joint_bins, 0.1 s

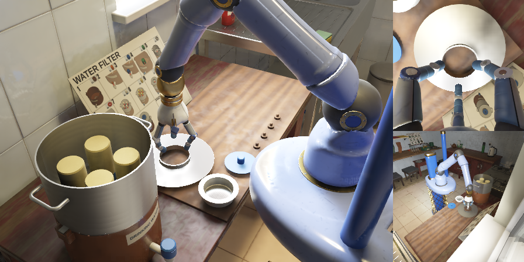R joints -29 43 -21 108 26 33 -29, 494 96 82, 0 0 -100, 94 34 0, 60, tips 0 -38 146, 33 19 147, -33 19 146. Torso joints 585. Base. Camera -148 672 805, 54 -57 -62, -73 -68 -1

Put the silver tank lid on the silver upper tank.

128 128 128 128 128 128 128 113 128 125 128 130 129 128 126 129 128 128 128 128 128
